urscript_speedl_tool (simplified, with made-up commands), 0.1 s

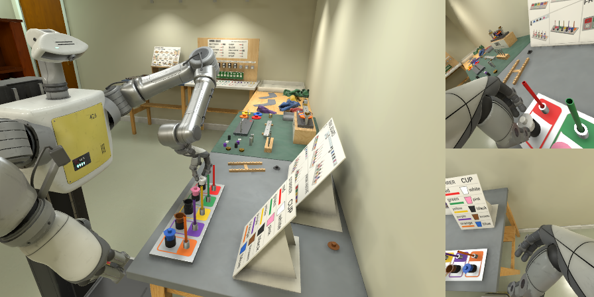R -210 357 354, -10 72 69, 77 50 -41, 47, tips 13 19 135, 26 83 135, 7 83 136, -11 44 71. L -78 506 883, 5 100 0, -62 3 -78, 28, tips 15 -29 134, 26 -74 135, 7 -73 135, -11 -44 68. Base. Camera 579, 1 40 92, 100 -1 0

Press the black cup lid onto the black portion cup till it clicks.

right: speedl(in_tool([0.000, 0.000, 0.000, 0.00, 0.00, 0.00]), a=5)
right: rq_move(138)
right: set_thumb([0.000, 0.000, 0.000])
right: set_index([0.000, 0.000, 0.000])
right: set_middle([0.000, 0.000, 0.000])
right: set_ring([0.000, 0.000, 0.000])
left: speedl(in_tool([0.021, -0.039, -0.051, 0.00, 0.00, 0.00]), a=5)
left: rq_move(188)
left: set_thumb([0.000, 0.000, 0.000])
left: set_index([0.000, 0.000, 0.000])
left: set_middle([0.000, 0.000, 0.000])
left: set_ring([0.000, 0.000, 0.000])
set_base([0.000, 0.000, 0.00])
